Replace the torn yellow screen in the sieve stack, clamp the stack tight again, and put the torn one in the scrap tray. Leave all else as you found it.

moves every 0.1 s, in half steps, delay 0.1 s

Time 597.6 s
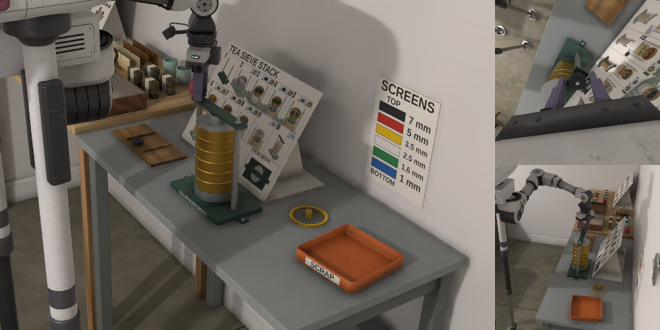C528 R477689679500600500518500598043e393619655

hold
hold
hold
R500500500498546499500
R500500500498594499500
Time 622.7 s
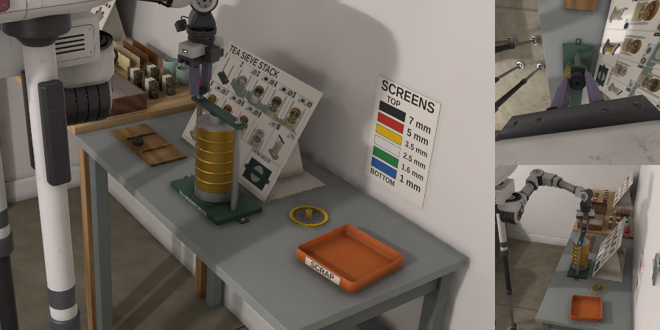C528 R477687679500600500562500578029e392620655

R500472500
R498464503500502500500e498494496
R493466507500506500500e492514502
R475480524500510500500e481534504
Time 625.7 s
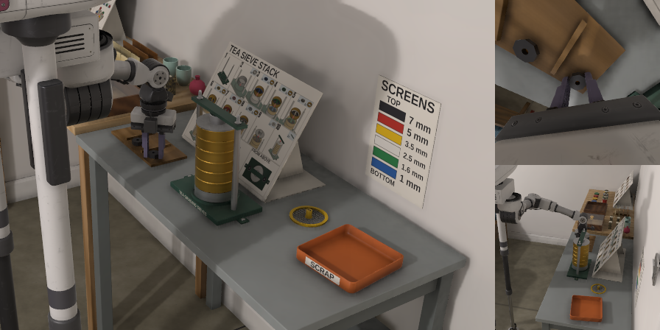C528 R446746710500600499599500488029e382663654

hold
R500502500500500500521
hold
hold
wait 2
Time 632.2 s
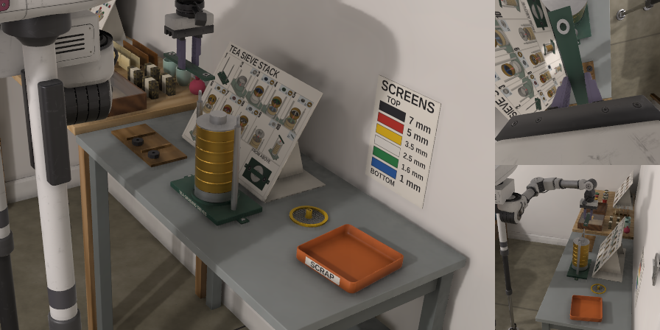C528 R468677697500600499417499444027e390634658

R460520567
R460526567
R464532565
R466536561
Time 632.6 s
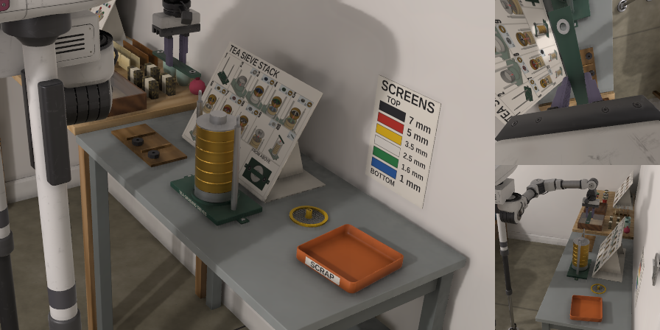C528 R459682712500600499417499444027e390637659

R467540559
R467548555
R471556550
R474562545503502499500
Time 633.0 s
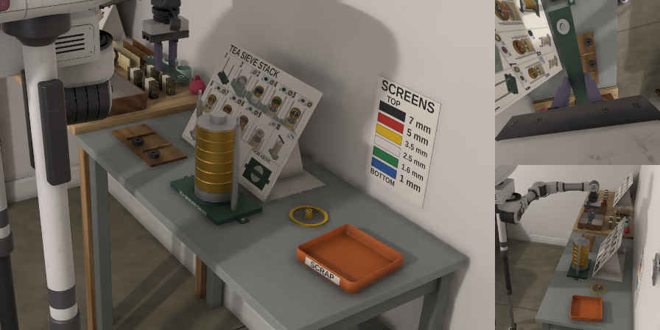C528 R451691725500600499417499444027e392642660

R479566536
R483570530
R489574521500500500500
R491578513
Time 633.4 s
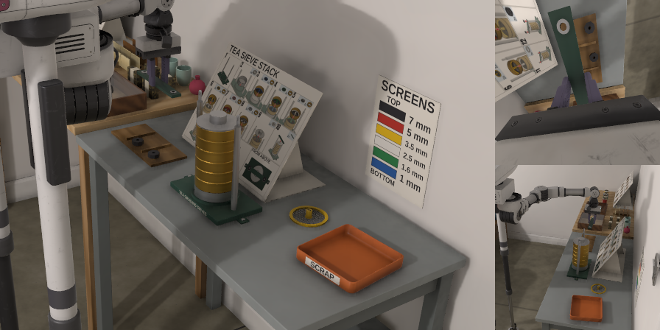C528 R446705734500600500417500445027e394649661

R496580507
R498580503
R500578500e507548497
R501574498
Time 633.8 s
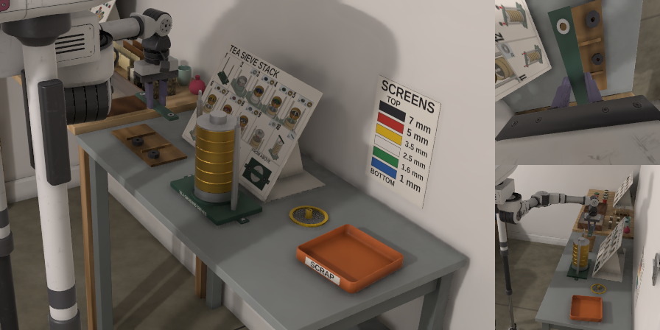C528 R445723736500600500417500445027e396657662

R501566498
R500554500
R500544500
R500534500
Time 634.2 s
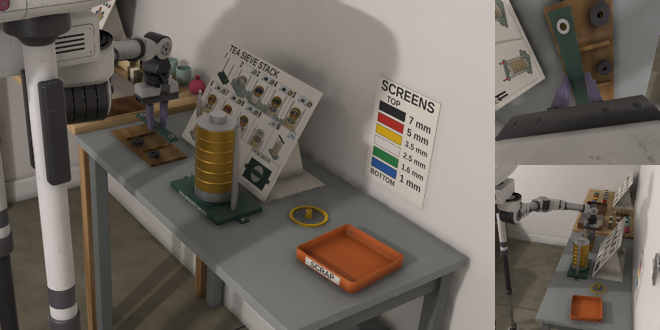C528 R445738736500600500417500444027e398666661

R500526500
R500520500
R500516500
R501510498
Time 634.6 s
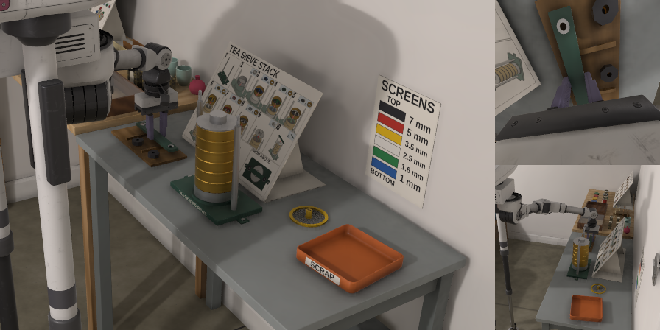C528 R445744736500600500417500444027e400669661

hold
hold
R500504500
R500502500500500500519
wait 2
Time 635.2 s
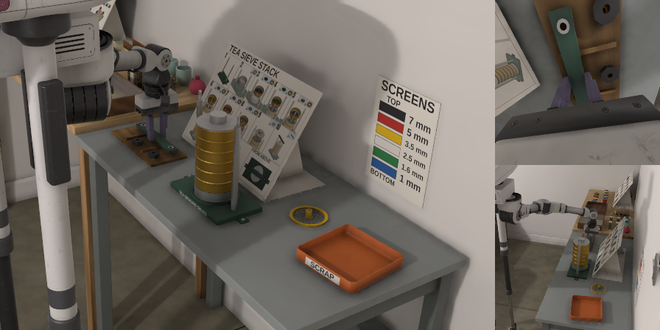C528 R445745736500600500417500445027e400669661

hold
hold
hold
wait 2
R500480500
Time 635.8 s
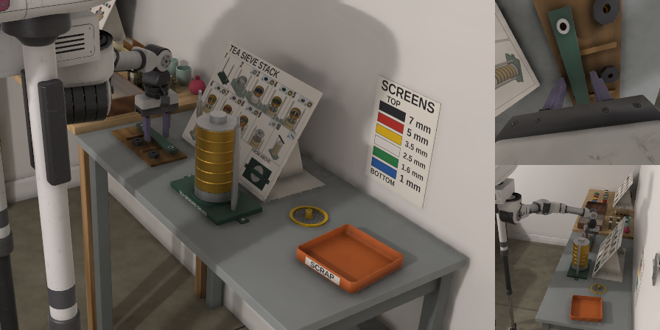C528 R445745736500600500417500445046e400669661

R501458498
R504434498
R509416496
R513406494
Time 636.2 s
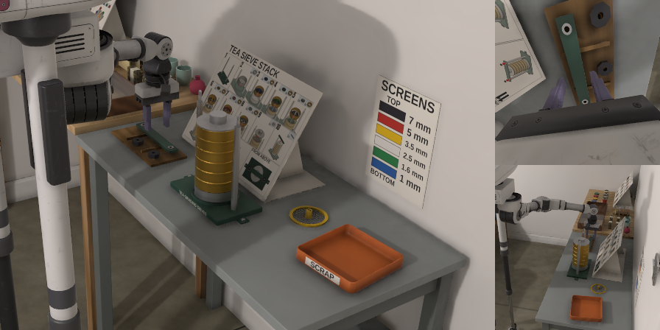C528 R446734735500600500417500445046e398665661

R515402491
R517400492
R520400491
R521402490
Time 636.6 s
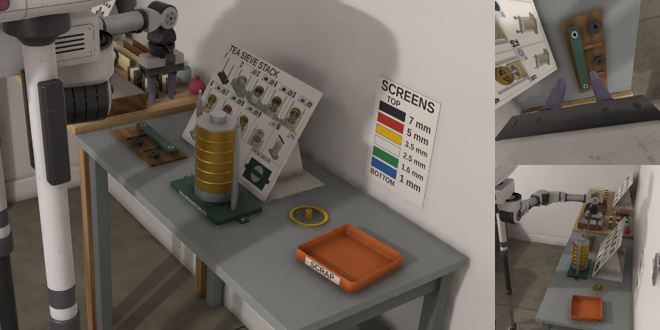C528 R449712734500600500417500445046e396654662

R521402490
R521400490
R521402490
R520408491
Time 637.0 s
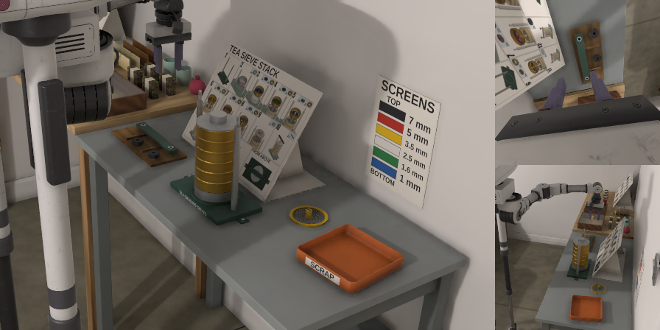C528 R454691731500600500417500445046e398643662

R520416491
R514436492
R509458496
R506480499
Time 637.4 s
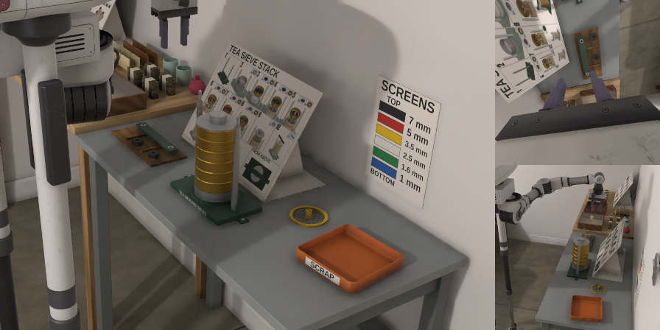C528 R457674729500600500417500445046e401634662

hold
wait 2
B498497500
R500500500 B496491500
B493484500
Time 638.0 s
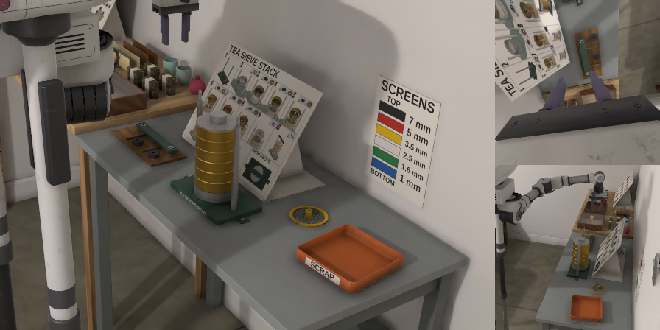C528 R458673729500600500417500445046e402632662

B490478500
B488472500
B486468500
B484464500
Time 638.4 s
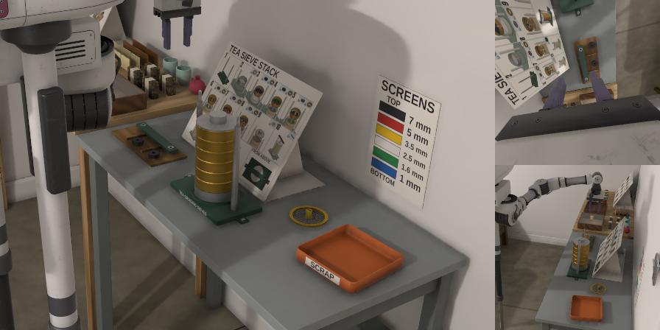C528 R460673719500600500417500445046e404632652

B483462500
B482460500
B482460500
B482460500
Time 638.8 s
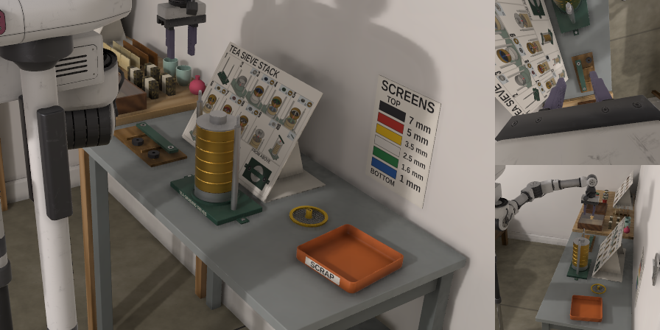C528 R464673702500600500417500445046e408632635

B483462500
B484465500
B486469500
B488473500
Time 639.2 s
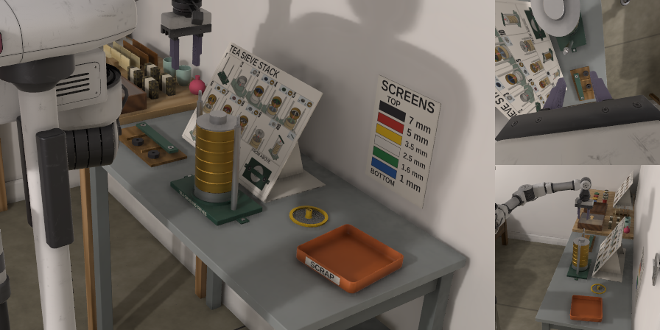C528 R468673683500600500417500445046e412632617

B490478500
B493484500
B496491500
hold
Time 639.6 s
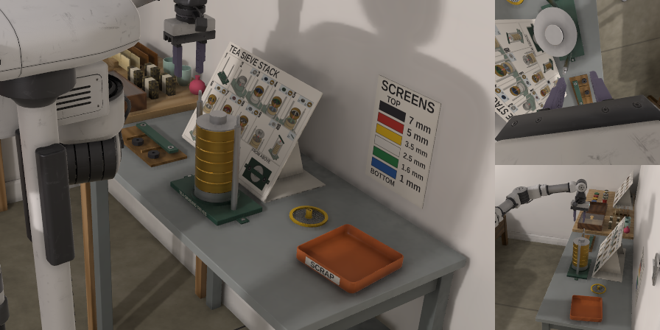C528 R470673673500600500417500445046e414632606

hold
hold
hold
hold
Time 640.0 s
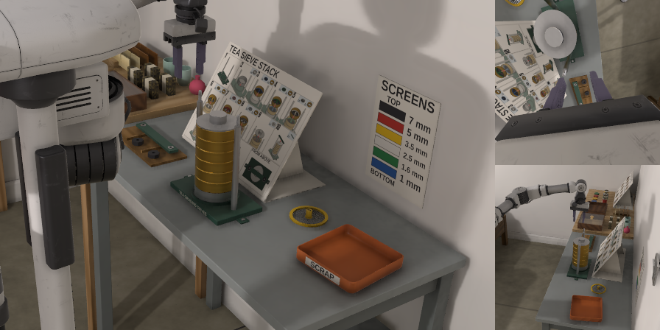C528 R470673672500600500417500445046e414632605

hold
hold
R514506492500500500514
R530512483
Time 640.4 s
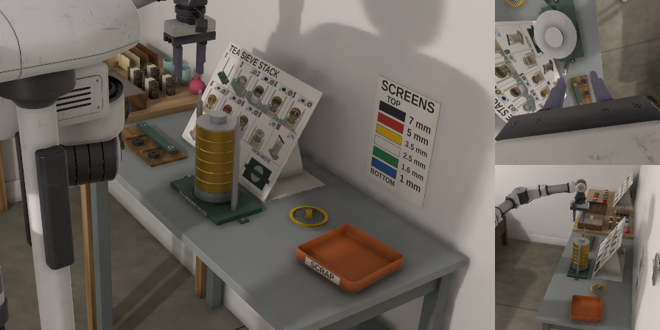C528 R471673672500600500417500445046e415632605

R550520473500498500500
R562526466
R564528467500498500500
R556528472
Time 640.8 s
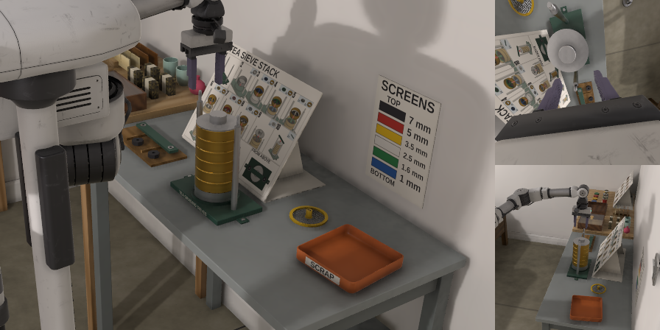C528 R482678666500600500417500444060e417634606

R536530480500498500500
R519532489
R507544497
R501558498
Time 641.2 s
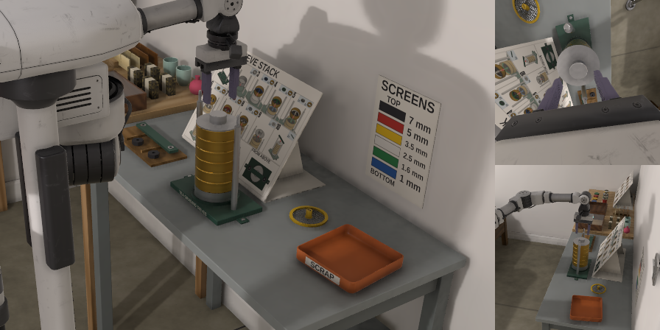C528 R489685663500600500418500443060e420637607

R499552502
R500536500
R500524500
R498516499
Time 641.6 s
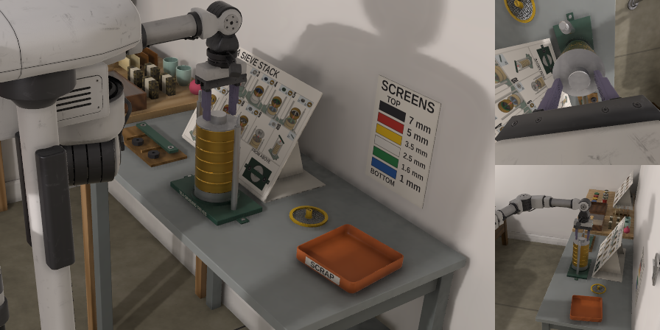C528 R489695663500600500418500443060e419642608

hold
R500502500
R502500501500500500468
hold
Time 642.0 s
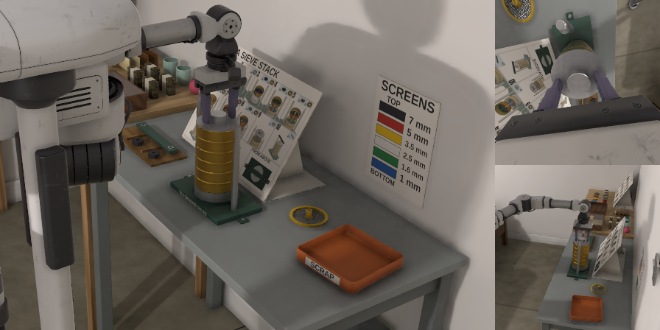C528 R489696663500600500418500443060e419643608

hold
hold
hold
hold
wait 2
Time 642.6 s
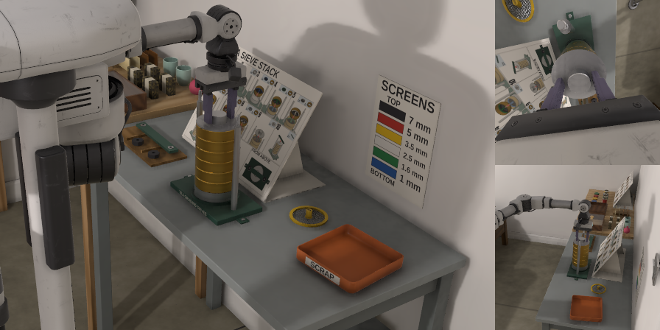C528 R489696663500600500418500443045e419643608

hold
hold
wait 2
R500488500
R500474500
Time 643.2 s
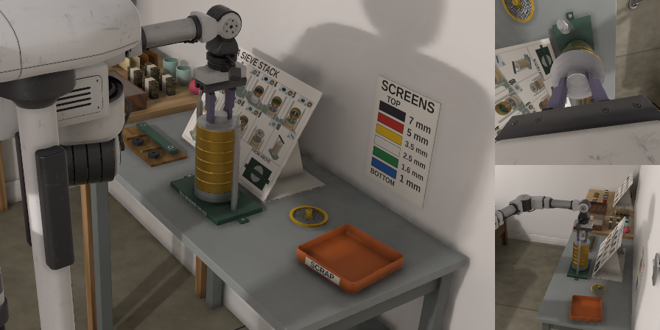C528 R489696663500600500418500443039e419643608

R500456500
R500442500
R502424494
R504412486
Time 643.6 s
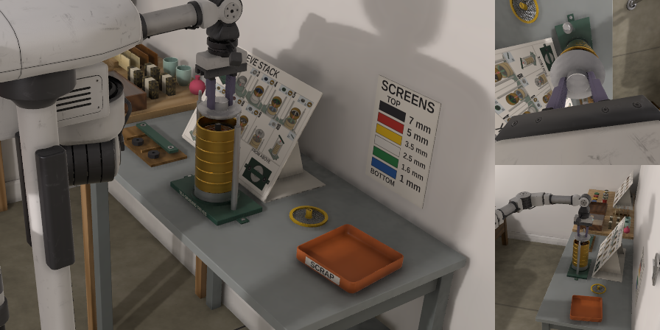C528 R489685662500600500418500443039e420639608

R512420467
R520440446
R528468426
R533492412
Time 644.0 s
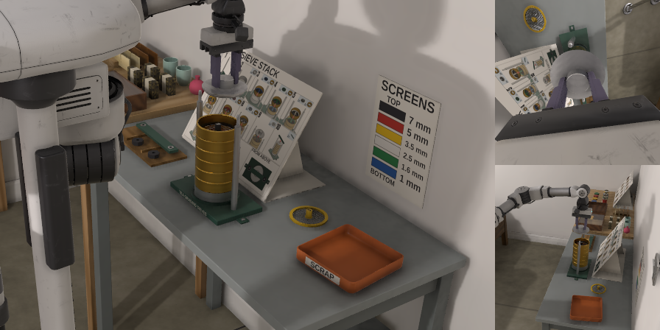C528 R493670654500600501418500443039e420630606

R536512407
R536526407
R535538408
R533546412
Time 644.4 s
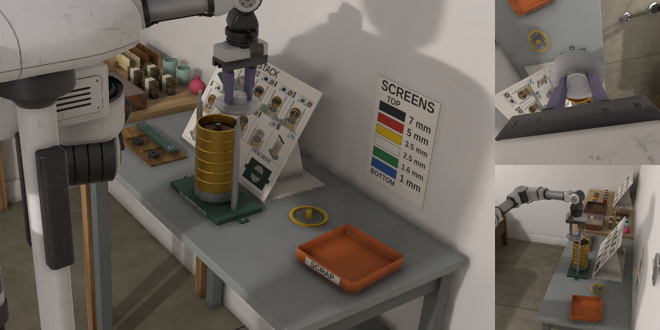C528 R501674633500600501418500443039e418630606

R532552413
R531558418
R529562421e518530509
R530566424e520536510
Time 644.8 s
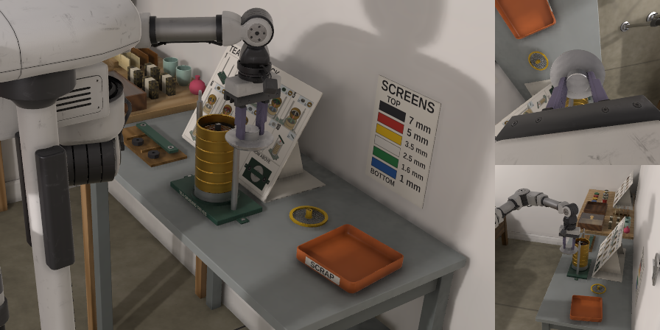C528 R508686615500600500418500443039e419634607

R526572429
R526576433
R522580440
R520586446
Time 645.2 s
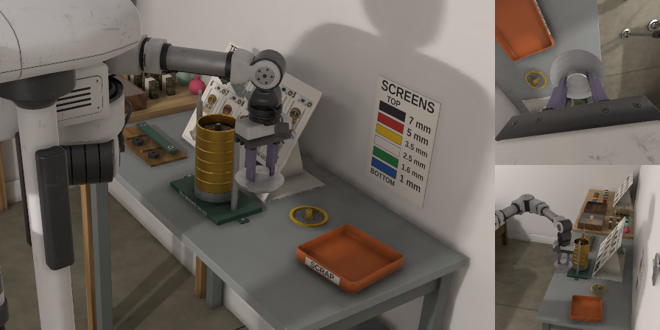C528 R514702600500600500418500443039e425641609

R515592458
R512596467
R506598480
R503598492
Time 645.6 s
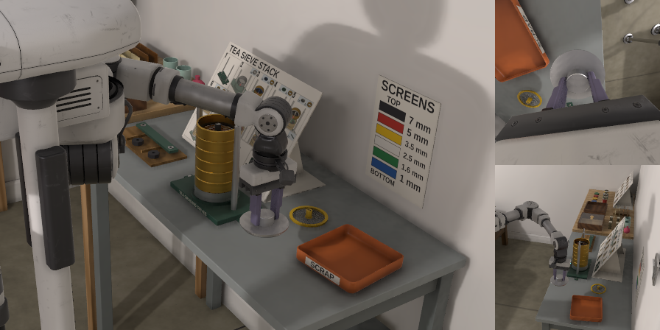C528 R517723591500600500418500443039e430651610

R499590497e505552496
R500574500e506548494
R500552500e505530496
R500532500
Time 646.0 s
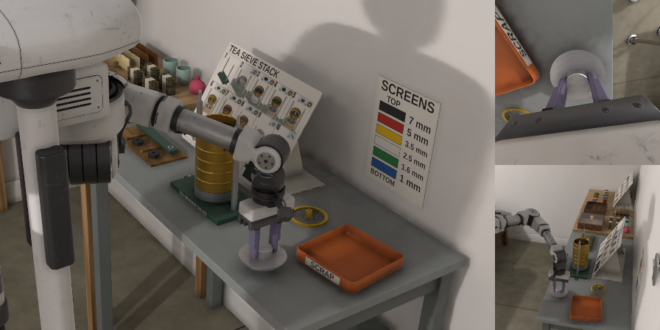C528 R517741591500600500418500443039e432662609

R500520500
R500514500
R498508499
hold
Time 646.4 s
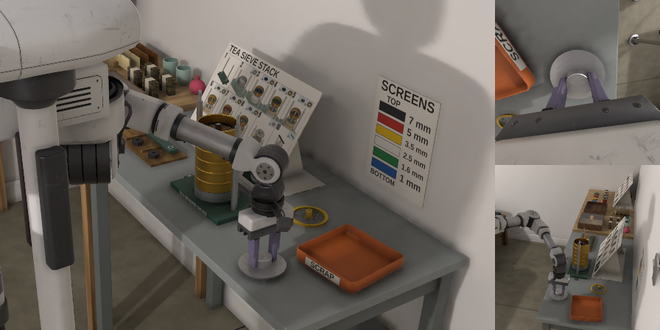C528 R517746591500600500418500443039e433665609

R500502500
hold
R500500500
hold
hold
hold
R500500500500500500522
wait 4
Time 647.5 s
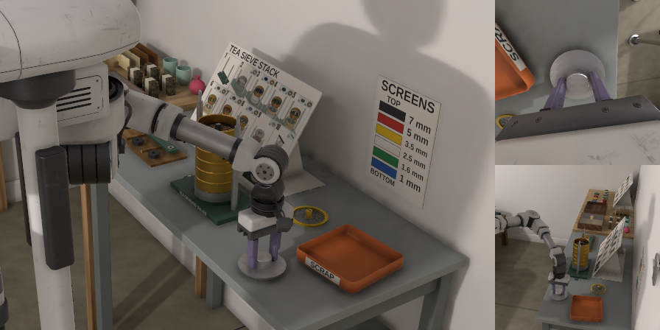C528 R517746591500600500418500443051e433665609

hold
hold
hold
R500482500
R499458502
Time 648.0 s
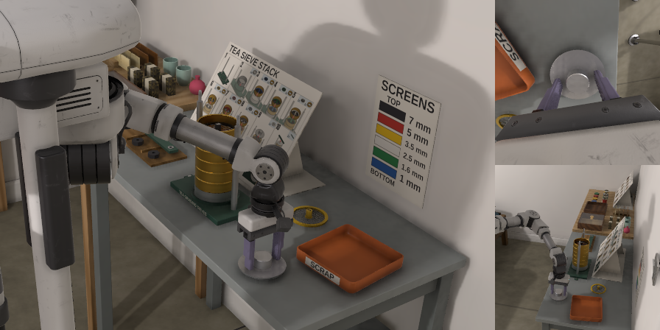C528 R517745591500600500418500443061e433665609

R499430502
R502410501500500500540
R500398504500500500540
R497394508500500500540e487448501
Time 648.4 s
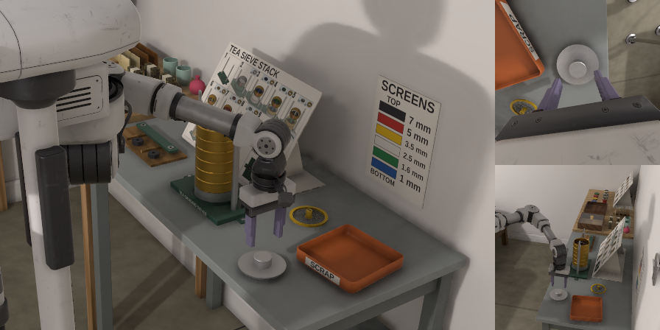C528 R517729591500600500418500443061e432657610

R494394517500500500540
R490396527500500500540
R487402539499500502531
R482408550
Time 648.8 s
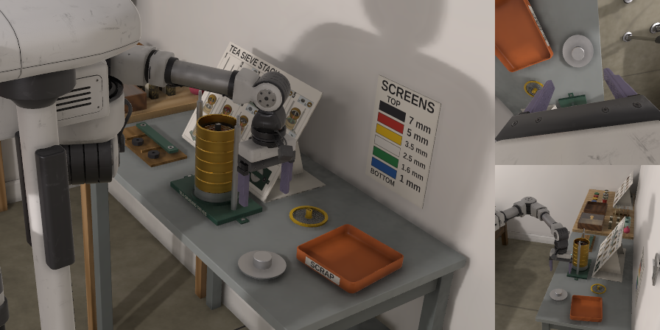C528 R515706595500600500418500443100e428645610

R476418563
R473426573e472478492
R470436581e472482492
R468448587
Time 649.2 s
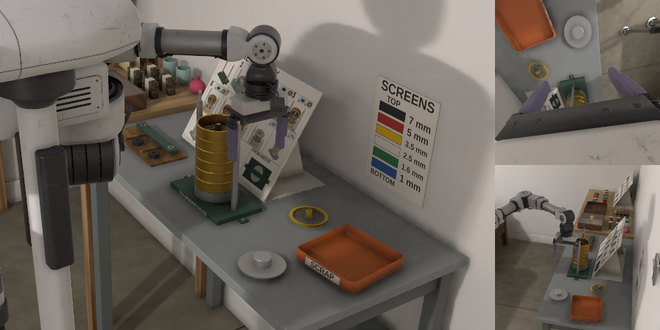C528 R510688610500600500418500443110e422637608

R467458593
R465466596
R464476598
R463484600
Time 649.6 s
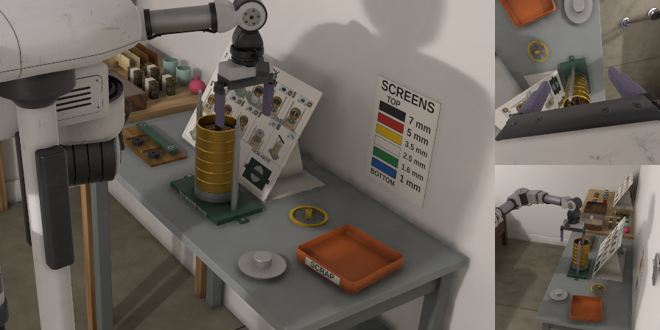C528 R502679630500600499418500443110e418633606

R462492601
R463500600
R466508594
R471516583
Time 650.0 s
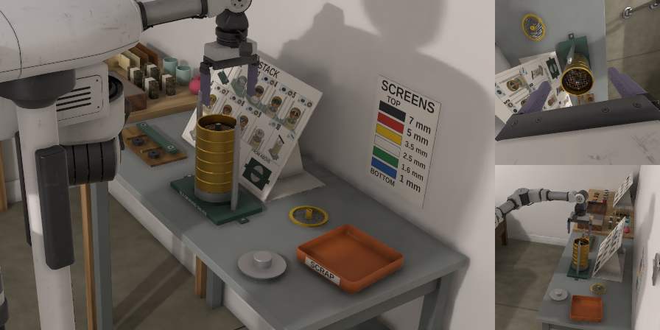C528 R493678652500600499418500443110e418633606

R480524558
R490536531
R496556514
R498578503
